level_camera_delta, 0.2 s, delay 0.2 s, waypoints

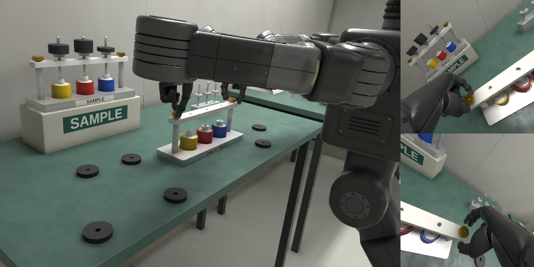R 139 276 1132, 0 100 1, -65 -1 76, 46, tips 15 16 124, 23 77 125, 7 77 125, -10 40 66, -21 39 59. L -42 270 900, 0 100 0, 78 0 -63, 6, tips 2 -32 124, 27 -61 126, 7 -45 69, -10 -42 61, -21 -41 55. Base. Camera 1272, 3 35 94, 100 -9 0

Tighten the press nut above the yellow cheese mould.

R500500500500499500499t500500500i500500500m500501500r500500500l501500500 L500501500500500500501t495500500i505499499m500500499r500500499l500500500 B500500500
